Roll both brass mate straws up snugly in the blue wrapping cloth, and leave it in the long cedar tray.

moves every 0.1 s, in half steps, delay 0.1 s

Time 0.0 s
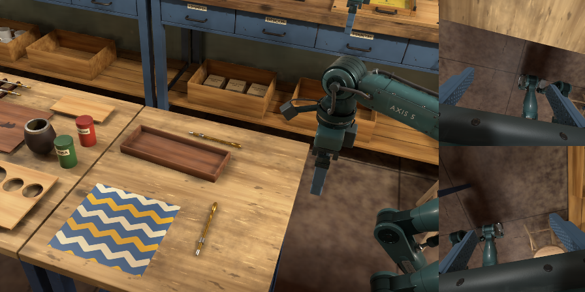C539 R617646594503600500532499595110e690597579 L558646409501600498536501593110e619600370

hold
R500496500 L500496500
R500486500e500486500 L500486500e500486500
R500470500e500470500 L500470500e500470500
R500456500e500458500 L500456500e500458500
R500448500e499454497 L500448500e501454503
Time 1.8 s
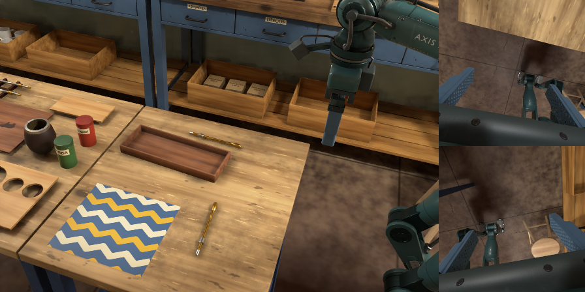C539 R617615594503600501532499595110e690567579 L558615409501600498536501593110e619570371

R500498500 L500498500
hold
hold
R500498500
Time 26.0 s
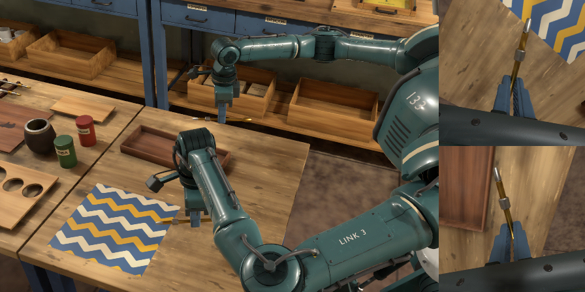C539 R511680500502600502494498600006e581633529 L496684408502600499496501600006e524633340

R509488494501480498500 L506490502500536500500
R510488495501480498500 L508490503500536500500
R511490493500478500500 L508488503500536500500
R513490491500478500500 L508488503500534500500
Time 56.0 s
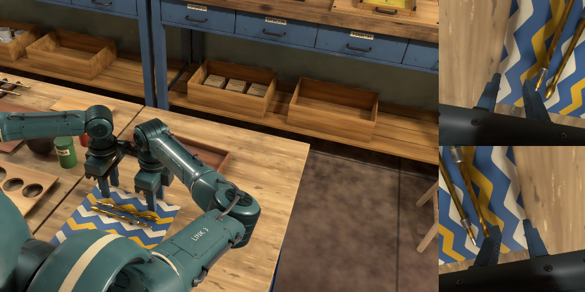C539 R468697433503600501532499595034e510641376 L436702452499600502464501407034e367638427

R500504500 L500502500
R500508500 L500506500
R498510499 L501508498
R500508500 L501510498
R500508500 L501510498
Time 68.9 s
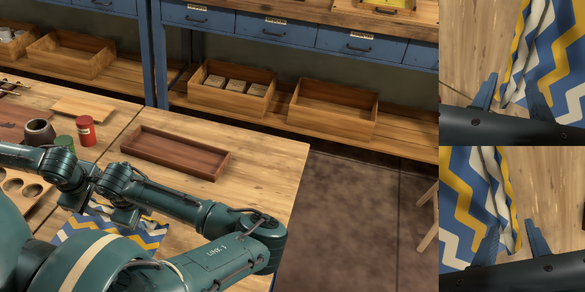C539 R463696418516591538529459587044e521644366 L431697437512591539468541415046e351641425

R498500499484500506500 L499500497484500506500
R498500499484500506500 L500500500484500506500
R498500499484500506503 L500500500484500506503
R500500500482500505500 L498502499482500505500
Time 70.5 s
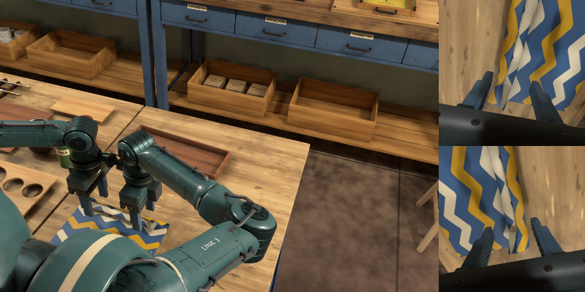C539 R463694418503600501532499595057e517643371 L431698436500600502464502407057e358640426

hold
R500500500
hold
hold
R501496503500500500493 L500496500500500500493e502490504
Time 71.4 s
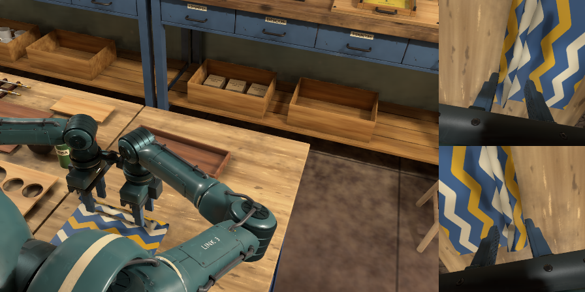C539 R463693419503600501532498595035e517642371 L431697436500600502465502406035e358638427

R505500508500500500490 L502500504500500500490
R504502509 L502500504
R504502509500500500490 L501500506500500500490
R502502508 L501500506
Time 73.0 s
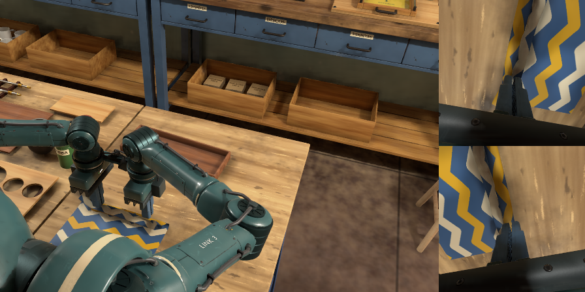C539 R464695422503600500532499595003e515643372 L431699438500600502464502407002e359639426

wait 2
L500502500
R500502500
L500504500
R500504500
L500504500
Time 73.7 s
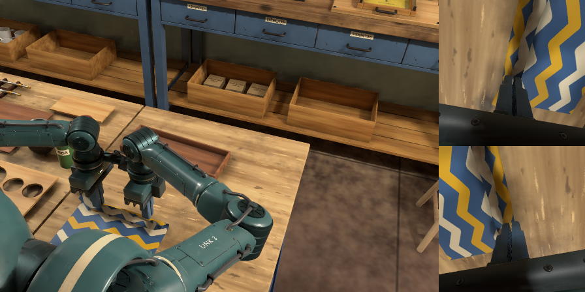C539 R464695422503600501532499595003e515643372 L431700438500600502465502407002e359639426

R500504500
L500502500
R500504500 L500502500
L500504500
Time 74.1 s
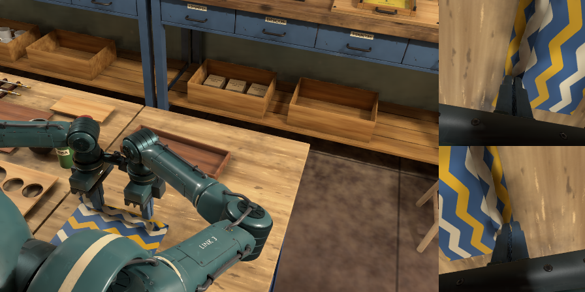C539 R464696422503600500532499595003e515643372 L431700438500600502464501407002e359640426

R500504500
L500502500
R500504500 L500502500
L501504498
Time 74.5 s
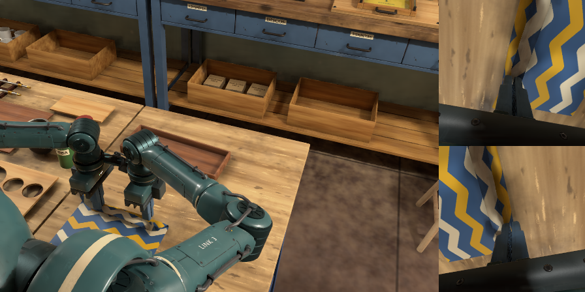C539 R464697422503600501532499595003e515643372 L431701438500600502464501407002e359640426

R499504497 L499504497
L499504497
R499504497 L499504497
R498504496 L498504496
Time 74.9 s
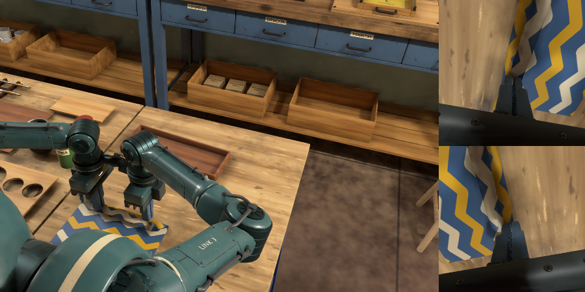C539 R464697422503600501532498595003e515644372 L431701437500600502464502407003e359640426

R499504494 L498502496
R499504494 L498502496
R499504494 L499504494
R497502493 L497504493
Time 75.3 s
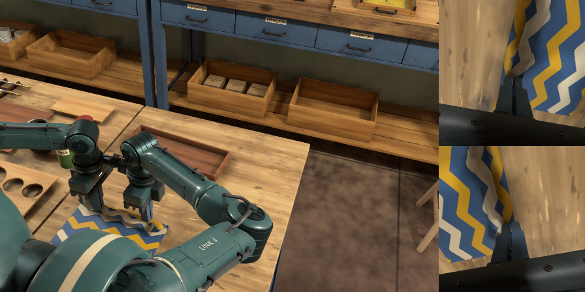C539 R464697421503600501532498595003e515644371 L431701437500600502464502407002e358640426

R498504492 L497502493
R498504492 L497502493
R498504492 L497504493
R498504492 L497502493
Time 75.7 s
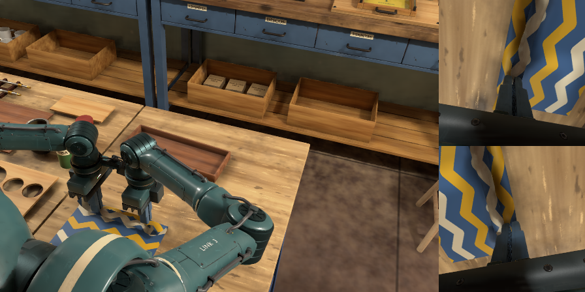C539 R463697420503600501532498595003e516644371 L431701435500600502464502407002e358640426

R498502492 L496502491
R498502492 L496504491
R498504492 L496504491
R498504492 L496502491
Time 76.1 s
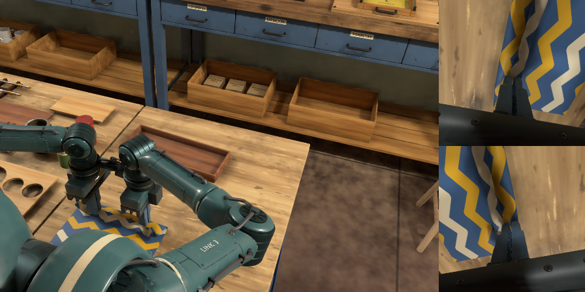C539 R462697418503600501532498595003e516645370 L430701434500600502464502407002e357641426

R498502492 L498502492
R499502494
L498502499
R501500503500500500500 L502500504
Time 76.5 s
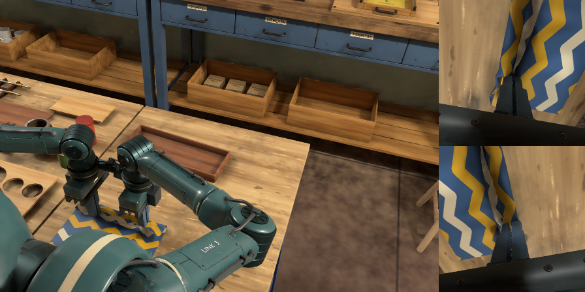C539 R462697417503600501532498595003e517645370 L430701432500600502464502407002e356641426

hold
hold
L500500500
hold
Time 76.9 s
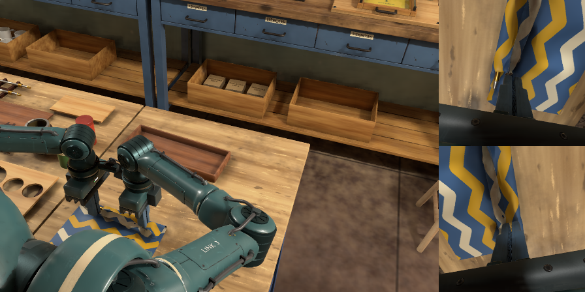C539 R462697417503600501532498595003e517645370 L430701432500600502465501407002e356641426

hold
hold
R500498500500500500504 L500498500500500500505
R502496501500500500505 L497496501502500501500
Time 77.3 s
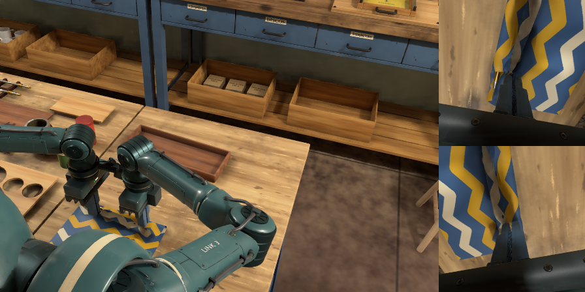C539 R462697417503600501532498595003e517645370 L430701432500600502464502407004e356641426

R502494501 L497494501
R500494500500500500503 L499494502500500500504
R500494500 L500494500
R500494500 L500494500
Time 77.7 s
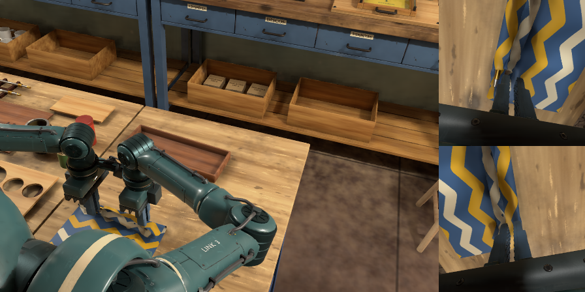C539 R462695417503600501532498595007e517644370 L430700432499600502464502407008e356640426

R500494500 L500494500
R500494500500500500511 L500494500500500500509
R500494500 L500492500
R500492500500500500510 L500492500500500500509
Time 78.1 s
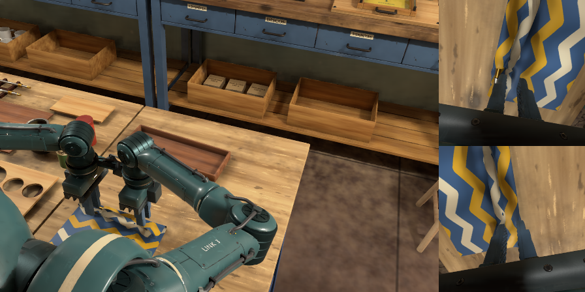C539 R462694417503600501532498595018e517644370 L429698432499600502464502407017e356640426

R500492500 L502492501
R500492500500500500508 L502492501500500500508
R500492500 L502492504
R500492500500500500508 L501492503500500500508
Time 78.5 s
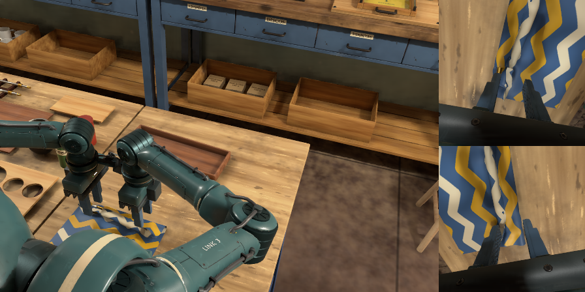C539 R462693417503600501532498595034e517643370 L430697433500600502465502407034e356639426

R500492500 L501490506
R500490500500500500508 L501490506500500500508
R500490500 L503490507
R500490500 L502490504
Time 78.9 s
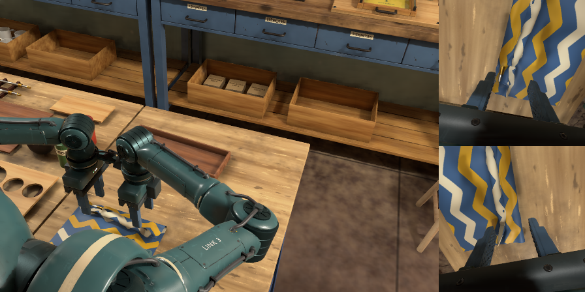C539 R462691417503600501532498595050e517642371 L430695434499600502465502407050e357638427

hold
hold
hold
L493500503500500500503
L488498504500500500495
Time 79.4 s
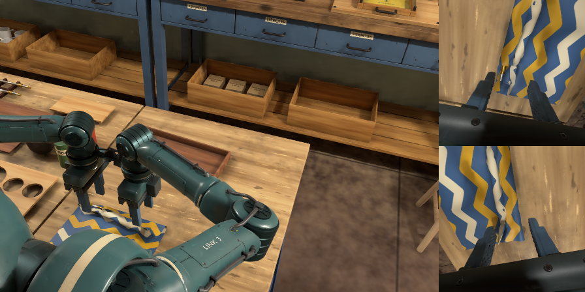C539 R462690417503600501532498595050e518642371 L430694434500600502465502407050e357637427

L482498505
L482500503500500500489
L482502503
L483504504500500500496
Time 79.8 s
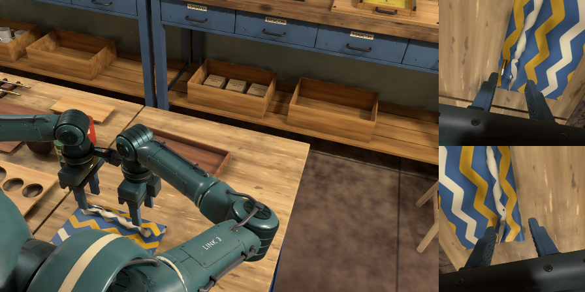C539 R462690417503600501532498595050e518642371 L427693435500600502464502407042e354637427

L485504505
L488506504500500500496
L488508504
L491510504500500500496
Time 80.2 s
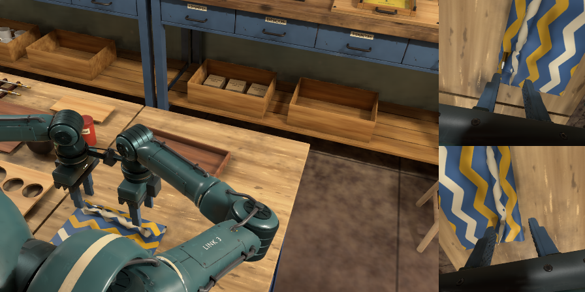C539 R462690417503600501532498595050e518642371 L424694436500600502465502407034e351637426

L494512501
L496514502499500502497
L496514502
L497514501500500500497
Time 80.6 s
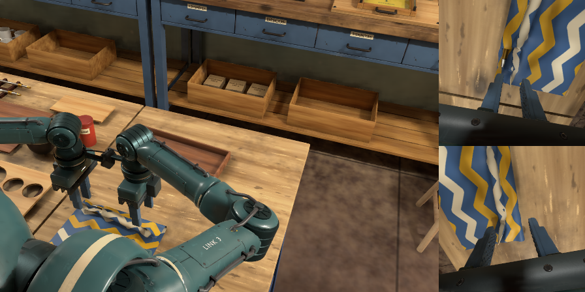C539 R462690417503600501532498595050e518642371 L422697436499600502465502407027e350638425

L498514499
L500514500
L499512502
L499512502
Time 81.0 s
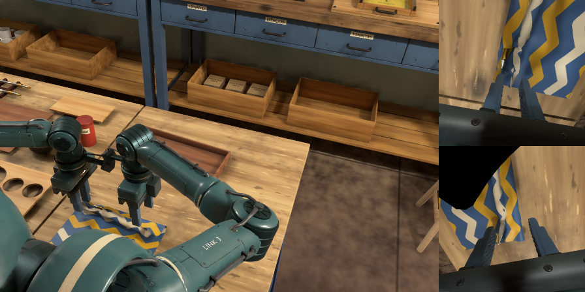C539 R462690417503600501532498595050e518642371 L422699436499600502465502407024e349639425

hold
L500502500500500500503
L500500500500500500503
L500500500500500500491
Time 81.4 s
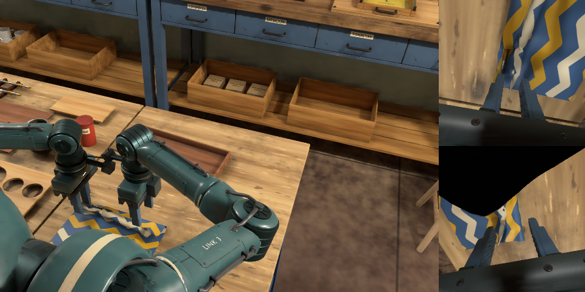C539 R462690417503600501532498595050e518642371 L422701437499600502465502407027e349640425

hold
hold
hold
L500500500500500500496
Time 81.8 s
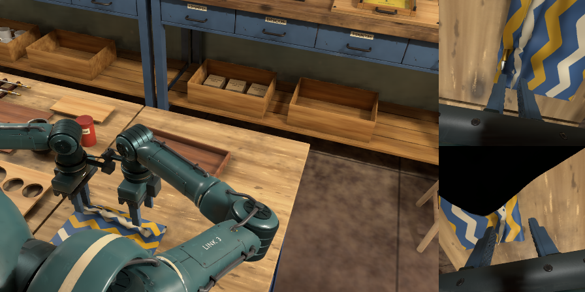C539 R462690417503600501532498595050e518642371 L422701437499600502465502407018e349640425

hold
L500500500500500500496
hold
hold
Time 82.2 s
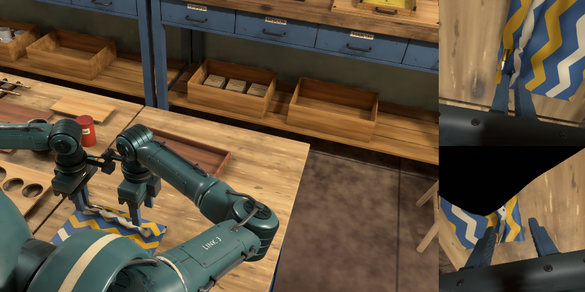C539 R462690417503600501532498595050e518642371 L422701437499600502465502407010e349640425

hold
L500500500502500501497
hold
L501500498500500500504
hold
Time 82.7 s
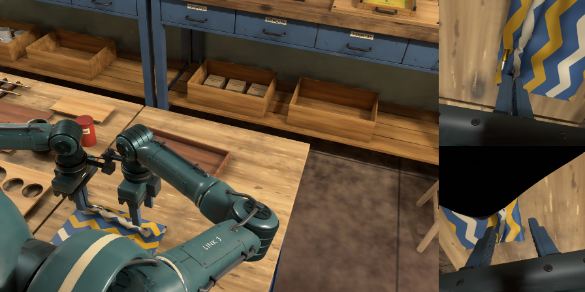C539 R462690417503600501532498595050e518642371 L422701437499600503465502407004e349640425

L500500500500500500495
hold
hold
hold
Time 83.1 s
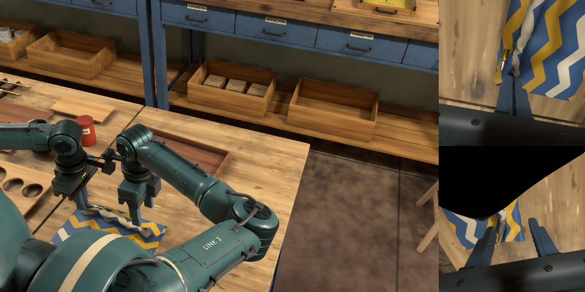C539 R462690417503600501532498595050e518642371 L422701437499600502465502406001e349640425

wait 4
L500496500
L501494503
L501492503
L501494503
L500494500
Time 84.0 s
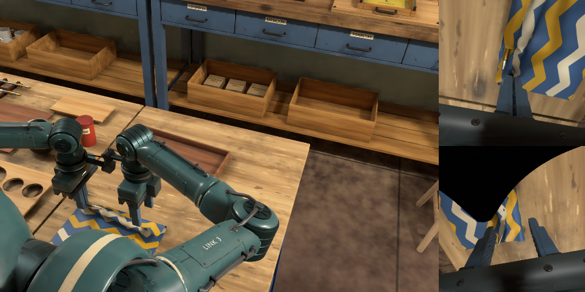C539 R462690417503600501532498595050e518642371 L422700437499600502465502406001e350640425

L500494500
L500494500
L501494503
L501492503
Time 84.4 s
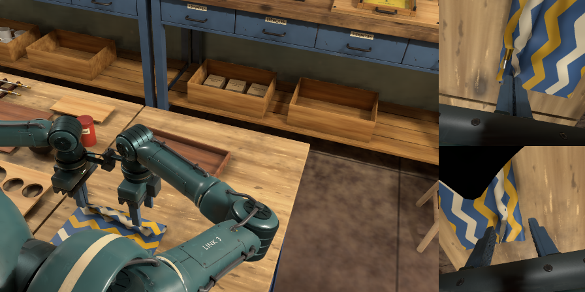C539 R462690417503600501532498595050e518642371 L422699437499600503465502407001e350639425

L501492503
L502492501
L502494501
L499494502
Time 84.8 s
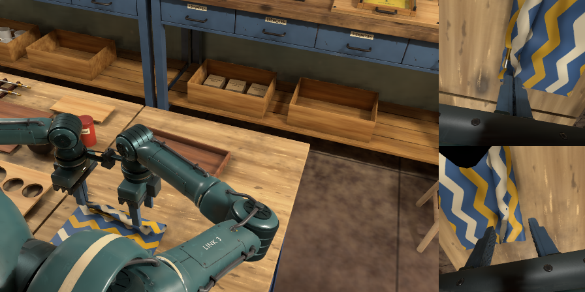C539 R462690417503600501532498595050e518642371 L422697438499600502465502407001e350638425

L499494502
L499492502
L501492503
hold
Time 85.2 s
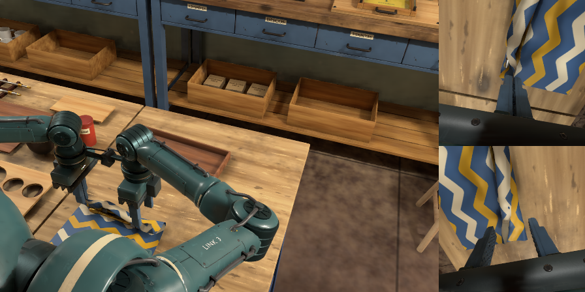C539 R462690417503600501532498595050e518642371 L422696438499600502465502407001e350638426

hold
hold
hold
hold
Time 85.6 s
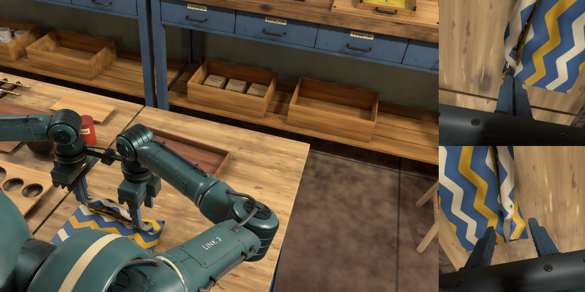C539 R462690417503600501532498595050e518642371 L422695438499600503465502406001e350638426

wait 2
L502498501
L501496503
L501494506
L500494504
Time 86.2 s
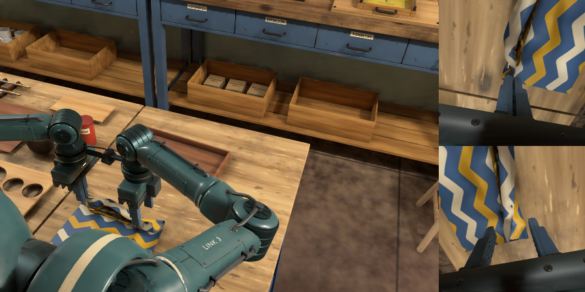C539 R462690417503600501532498595050e518642371 L422695438499600502465502407001e350637426

L502494504
L502494504
L502494504
L501496503
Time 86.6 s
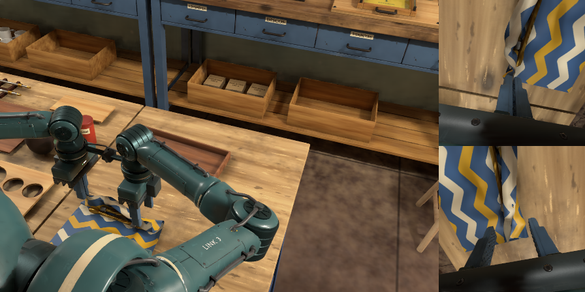C539 R462690417503600501532498595050e518642371 L423694439499600502465502406001e350637426

L501494503
L500494504
L501494506
L501494506
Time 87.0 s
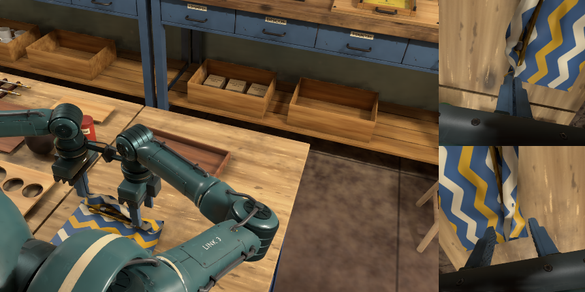C539 R462690417503600501532498595050e518642371 L423693440499600502465502407001e350636426

L502494504
L501494503
L501494503
L500494504
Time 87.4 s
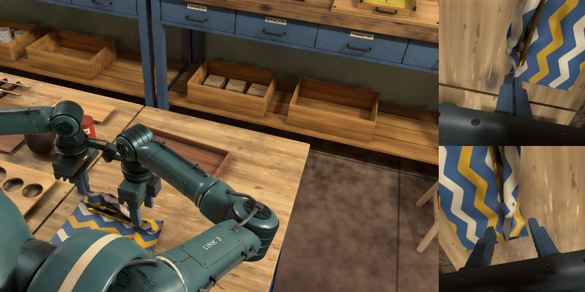C539 R462690417503600501532498595050e518642371 L423692441499600502465502407001e351636426

hold
hold
hold
hold
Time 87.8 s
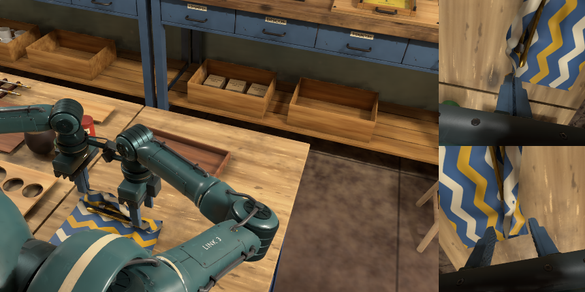C539 R462690417503600501532498595050e518642371 L423691441499600503465502407001e351635427

hold
R500494500500500500503 L501502503498500499500
R500488500500500500495 L502502504
R499486502 L501500506497500501500
R496486502500500500489 L501500506
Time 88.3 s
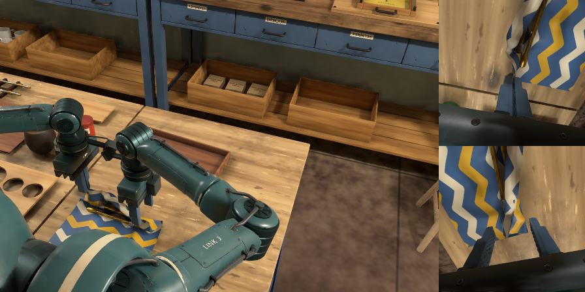C539 R462688417503600501532498595048e518641371 L423691442499600502465501406001e351636427

R492484505 L502500508496500502500
R489482507500500500496 L502502508
R487484509 L502502508496500502500
R485486509500500500497 L502502508
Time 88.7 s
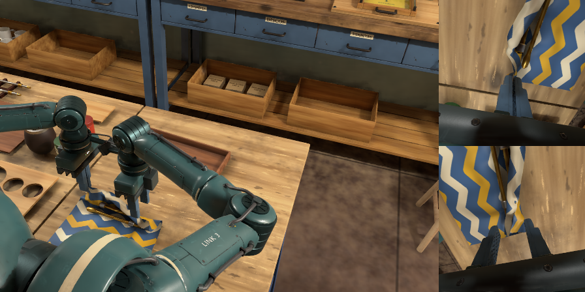C539 R460685418503600501532498595038e517640372 L424691444498600499465499406001e352635427

R482490510 L502502508496500500500
R479492510500500500497 L504502509494500501500
R481494512 L504504509494500501500
R481494512 L502504511496500502500
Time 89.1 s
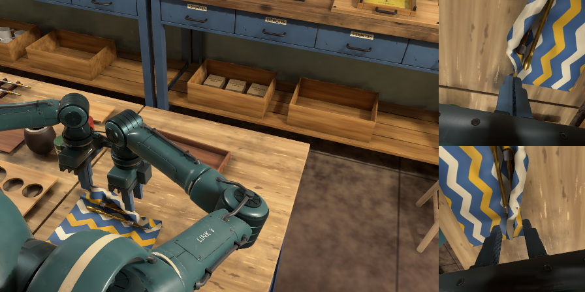C539 R457683420503600501532498595032e513639375 L424692445497600496465495407001e354636427

R482496510 L502506511496500502500
R483498508 L502506511494500501500
R490500505 L501506510494500501500
R496500502500500500503 L501506510496500502500
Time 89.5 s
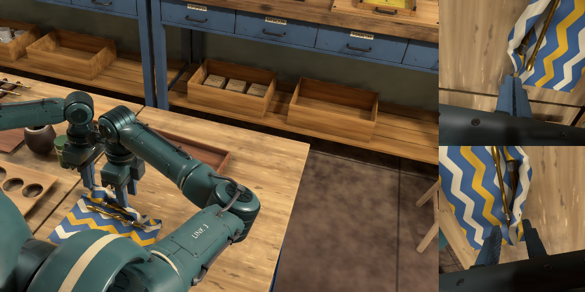C539 R453682422503600501532498595032e510639378 L425693448496600492465491407001e357636427

L502508508496500502500
R500500500500500500495 L502508508494500501500
L502508508494500501500
L502508508
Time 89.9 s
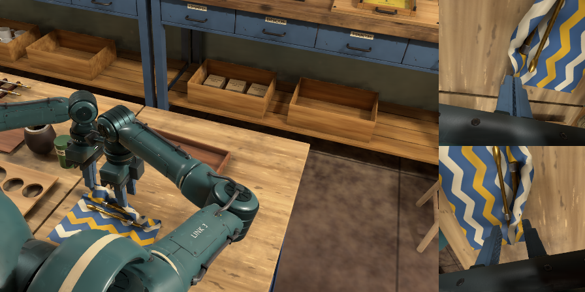C539 R453682422503600501532498595030e509638378 L425695449495599489465487407001e359636427

L503508507496500502500
L501508506496500502500
L500506507496500502500
L498506506497500501500
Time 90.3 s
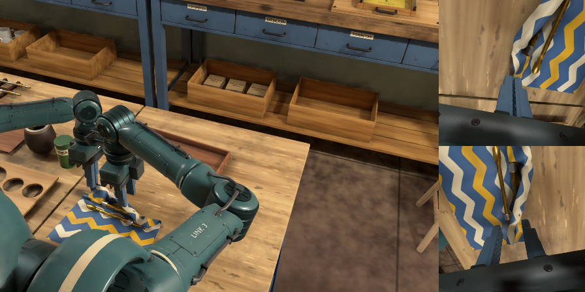C539 R453682422503600501532498595030e509638378 L425696451493599486465485408001e362637427

L498504506497500501500
L500504504497500501500
L502504504497500501500
L501506503497500501500
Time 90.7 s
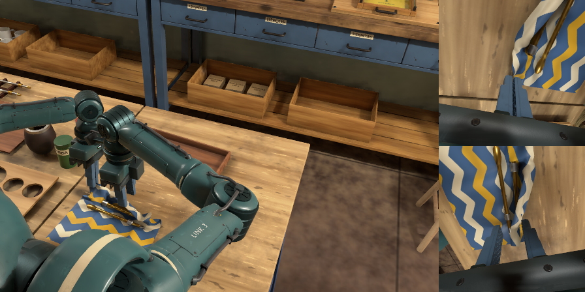C539 R453682422503600501532498595030e509638378 L425697452493598484465482408001e363637427

L501504503497500501500
L499502502
hold
hold
